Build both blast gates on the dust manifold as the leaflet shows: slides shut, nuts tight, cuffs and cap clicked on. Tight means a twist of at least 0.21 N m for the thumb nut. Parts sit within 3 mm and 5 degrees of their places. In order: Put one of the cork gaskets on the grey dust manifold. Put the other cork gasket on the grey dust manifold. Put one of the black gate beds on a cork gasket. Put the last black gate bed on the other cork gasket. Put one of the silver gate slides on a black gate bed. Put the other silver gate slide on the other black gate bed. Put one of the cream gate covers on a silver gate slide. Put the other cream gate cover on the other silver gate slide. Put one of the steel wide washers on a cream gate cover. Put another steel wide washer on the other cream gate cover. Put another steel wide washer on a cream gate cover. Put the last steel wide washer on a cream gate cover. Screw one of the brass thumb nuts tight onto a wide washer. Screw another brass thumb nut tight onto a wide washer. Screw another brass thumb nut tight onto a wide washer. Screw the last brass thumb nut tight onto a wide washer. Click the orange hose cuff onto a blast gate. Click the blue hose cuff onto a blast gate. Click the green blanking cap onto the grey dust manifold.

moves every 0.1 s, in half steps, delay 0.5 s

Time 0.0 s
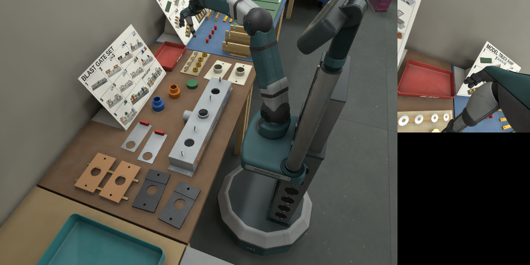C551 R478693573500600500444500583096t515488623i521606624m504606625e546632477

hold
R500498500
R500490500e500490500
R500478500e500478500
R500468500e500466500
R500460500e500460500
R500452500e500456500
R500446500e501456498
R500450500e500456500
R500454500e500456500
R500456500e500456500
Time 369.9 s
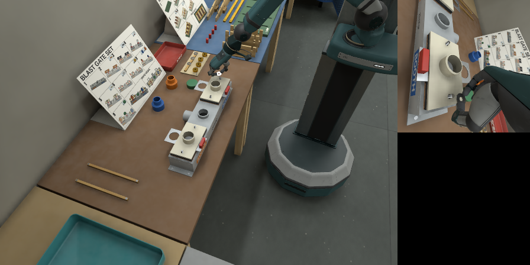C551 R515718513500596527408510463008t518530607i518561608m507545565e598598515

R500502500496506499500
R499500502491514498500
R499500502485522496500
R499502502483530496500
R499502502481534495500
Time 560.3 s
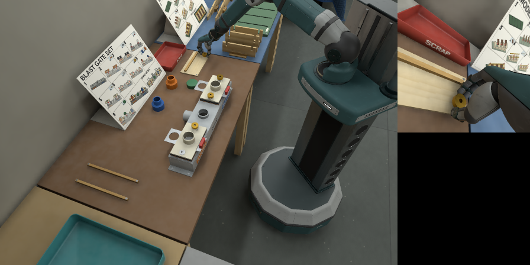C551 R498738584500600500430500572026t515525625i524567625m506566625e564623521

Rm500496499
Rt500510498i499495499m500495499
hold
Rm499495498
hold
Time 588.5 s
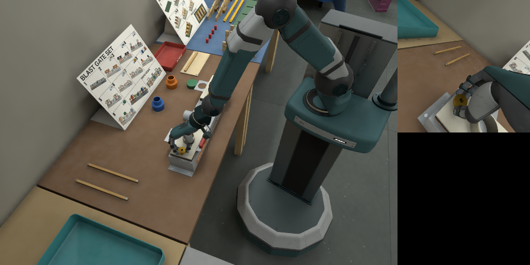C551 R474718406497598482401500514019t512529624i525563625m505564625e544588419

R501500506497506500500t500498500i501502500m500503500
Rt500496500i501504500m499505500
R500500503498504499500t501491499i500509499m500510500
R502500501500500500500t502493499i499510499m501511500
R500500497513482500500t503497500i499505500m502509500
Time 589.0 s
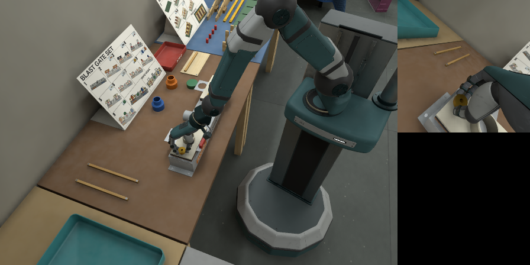C551 R474718406497598482401500514021t512528624i524564625m505564625e544588419

R498500490530458499500i499500501m502506501
R499500489543440502500t501501501m501499501
R502500488547430506500m500495500
R505502491548432511500
R504502493543440515500t500503500i500495500m500496500
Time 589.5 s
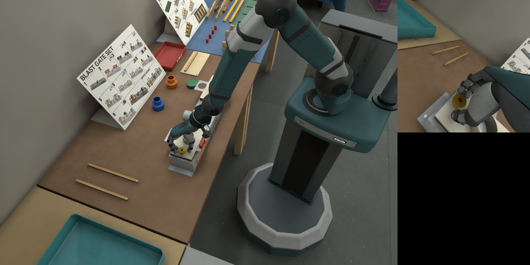C551 R474718406497598482401500515041t513519623i525574625m505576625e544588419

R504502495527462512500t500505500i500494500m500495500
R503500497i500494500m500495500
R501500498502498501500t500505500i500494500m500495500
Rt500505500i500493500m500495500
Rt500505500i500498499m500495500
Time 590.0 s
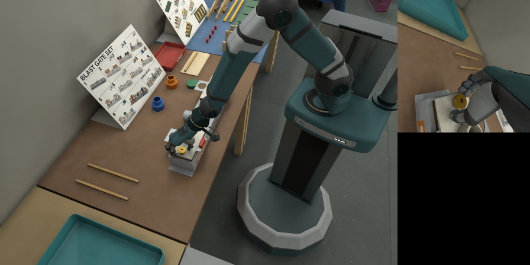C551 R474718406494599516406500466039t515520624i524573626m506574625e544588417

Rt501500500i499499499m500495500
R499500502491512495500t501505499i499493499m500498499
R496500505482524490500t502521494i498485497m500491496
R496500507478532489500t504535486i497479493m499484493
R498500509476536491500t506541480i496477490m499482491
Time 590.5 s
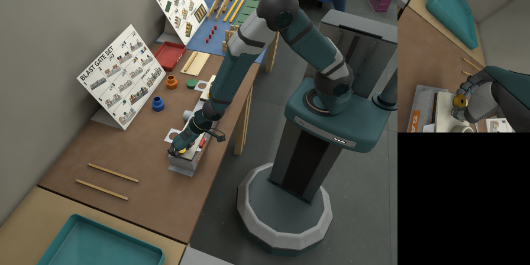C551 R474718405485596525413500450025t515526625i525566626m506566626e544588416

R498500509474538491500t507540481
R497500510474540494500t509541481i494479492m499480491
R497498510474540494500t511540481
R498500512474540497500t513540481
R498500514474538499500
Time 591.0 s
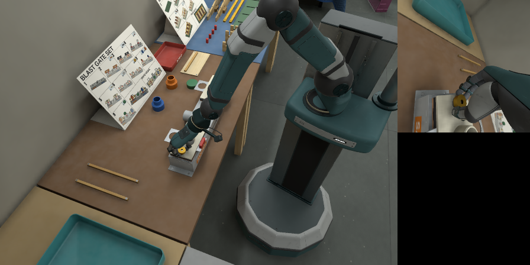C551 R474718405494599515406500466021t512528624i525562626m506564625e544588417

R501500514473538501500t516541481i497479491
R500500513482526500500
R499500510492512501500
Rt516540481i495476490
R500500503
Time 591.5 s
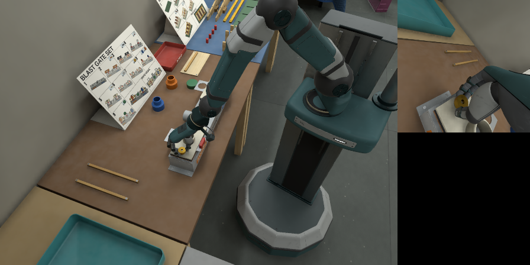C551 R474718405500600492400500500020t507529624i523562626m505565625e544588418

Rt514535485i494479492m500485494
Rt505515496i496491497m500494498
R500500500498502499500t499499500i499501500m500501500
Rt499497500i500502500m500503500
R500500503497502500500t500496500i499504500m500505500
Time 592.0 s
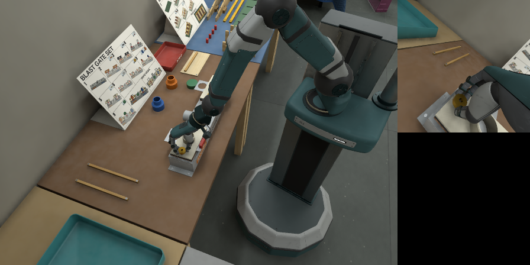C551 R474718406497598482401500515018t510529624i527562626m505563624e544588419

R500500503499502502500t502491500i499512499m501512501
Rt504492500i498511498m501514500
R498502496513482500500t504496500i498505499m502510500
R498502490530458499500t503500500m502506500
R500500487543440502500t502501500i499498500m502502500
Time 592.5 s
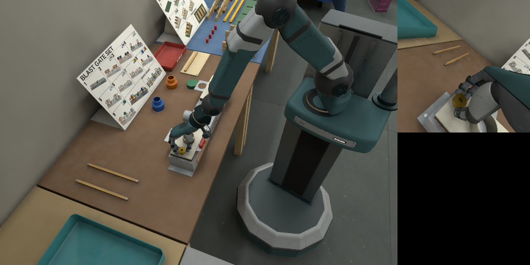C551 R474718406498598481401501516024t509526624i526565627m504565625e544588419

R502500488547430506500m501499500
R505500491548432511500i500499500m500494500
R506502492543440515500t501503500i500497500m499497500
R505500494527460512500t501504500i500496500m499496500
R501500496512484505500i500495500m500496500
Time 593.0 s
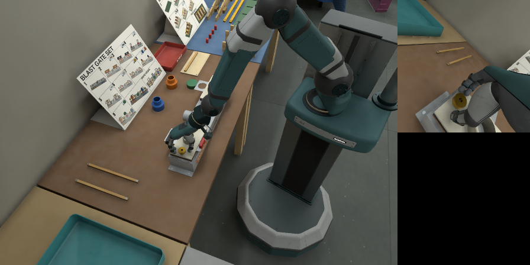C551 R474719406500600494400499497042t514520624i524574625m507579625e544588418

R498500499t500503500i500495500
Rt500503500i500495500m500496500
Rt500503500i500495500m500496500
Rt500498500i500501500m500496500
Rm500496500
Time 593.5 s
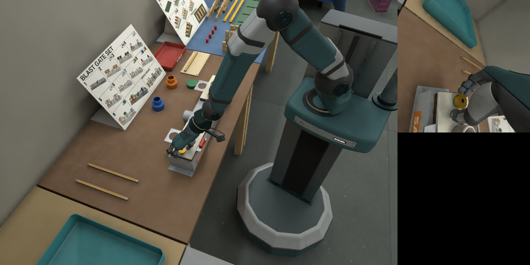C551 R475718405486596526413500450035t515523624i524570625m506574625e544588416

Rm500496500
Rm500496500
R500500500500502500500t501511498i499494499m500496499
R500500503493512496500t503527492i498486496m499489495
R499498504484524492500t504534487i498483494m499485493
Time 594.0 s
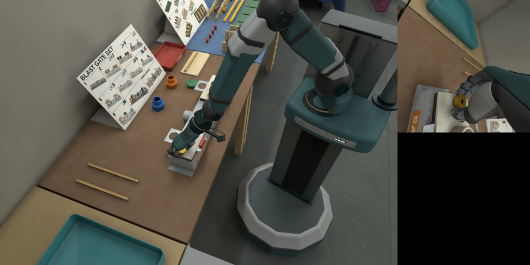C551 R474719405486596526414501450028t515524624i524567626m507568625e544588416

R495498506478534489500t504534486i498482494m499483492
R496498507475538489500t504534485i498482494m499482492
R496498507475538492500t505535485m499483492
R496498507474538494500t507534485
R497498510474538497500i496484494
R498498512473540498500
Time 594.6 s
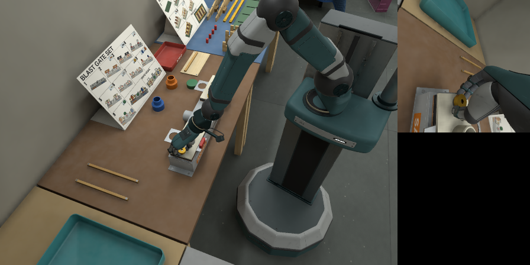C551 R474719405492598519408500460021t515528623i524564625m506565625e544588416

R499500510474538499500t512535484
R501500511473536501500
R501500511482526500500
Rt517534485i497484493m498481492
hold
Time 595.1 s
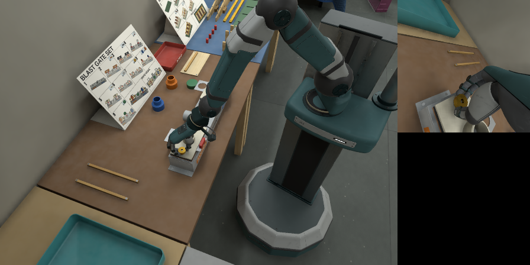C551 R474719405500600499401500490020t510529623i525562625m506565624e544588418

Rt516533485i496481492m500485493
Rt514529488i496484494m501488495
R499498502499502502500t506513497i498493498m500495498
Rt499500500i501500500m499501500
R500500500t500498500i501502500m499503500
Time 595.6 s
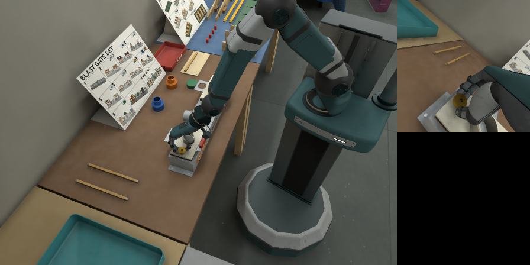C551 R474718406498598482401501515018t509530622i525564625m505563624e544589419

R500500503498502499500t501496500i501505500m499504500
Rt504492501i500508500m500509501
Rt506492501i499507500m501508501
R498500496513482500500t505495501i498503500m501505501
R498500490530458499500t503499501m502503501
